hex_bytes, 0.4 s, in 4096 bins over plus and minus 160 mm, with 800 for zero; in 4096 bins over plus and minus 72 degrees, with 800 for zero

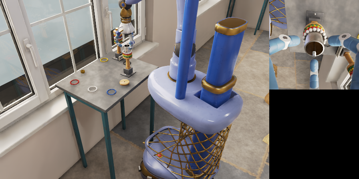R -58 612 1257, 0 100 0, -51 0 86, 58, tips 0 -37 139, 32 18 139, -32 19 139. Base. Camera 1609, -1 60 80, 100 2 0

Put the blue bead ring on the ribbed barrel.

8ED76564A80080182896B8008047F18008008008037FD7F2800800800
